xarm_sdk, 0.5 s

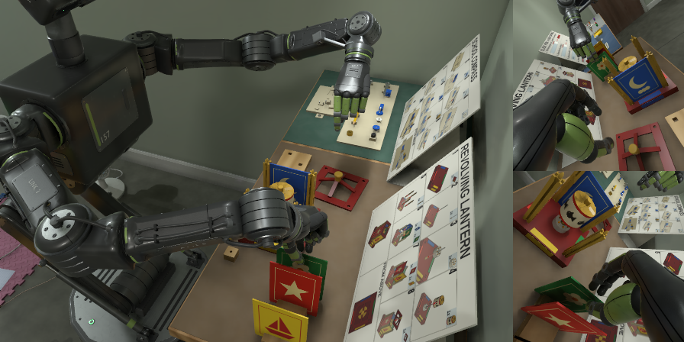R 624 -163 917, 24 0 -97, 0 100 0, 13, tips 15 33 125, 24 61 126, 6 61 125, -10 40 66, -22 40 59. L 602 191 980, 1 -21 -98, -7 98 -21, 22, tips 15 -21 124, 15 -73 125, 7 -43 74, -10 -40 66, -22 -39 59. Base. Camera 747 -643 1540, -30 70 -65, 92 38 -2
right.set_servo_cartesian([624.4, -162.6, 917.3, 179.8, 13.9, -179.9])
right.set_gripper_position(117)
right.move_thumb(15.3, 33.0, 124.8)
right.move_index(23.7, 61.1, 125.7)
right.move_middle(6.3, 61.1, 125.2)
right.move_ring(-9.6, 40.3, 65.9)
right.move_little(-21.7, 39.5, 59.3)
left.set_servo_cartesian([602.1, 190.5, 980.5, -167.9, 0.0, -175.9])
left.set_gripper_position(194)
left.move_thumb(15.0, -21.1, 124.4)
left.move_index(15.3, -72.5, 125.1)
left.move_middle(6.7, -43.5, 73.7)
left.move_ring(-10.1, -40.3, 66.1)
left.move_little(-21.7, -39.3, 59.1)
base.move(0.0, 0.0, 0.0)

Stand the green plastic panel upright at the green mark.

right.set_servo_cartesian([624.1, -162.0, 907.2, 179.8, 14.0, -179.9])
right.set_gripper_position(114)
right.move_thumb(15.4, 32.4, 125.0)
right.move_index(23.6, 61.2, 125.7)
right.move_middle(6.3, 61.2, 125.2)
right.move_ring(-9.6, 41.0, 65.8)
right.move_little(-21.5, 39.6, 58.9)
left.set_servo_cartesian([602.1, 190.4, 980.5, -167.9, 0.0, -175.9])
left.set_gripper_position(197)
left.move_thumb(15.2, -20.8, 124.4)
left.move_index(15.4, -72.6, 125.1)
left.move_middle(6.7, -43.4, 73.7)
left.move_ring(-10.1, -40.4, 65.8)
left.move_little(-21.3, -38.7, 59.9)
base.move(0.1, 0.1, 0.0)
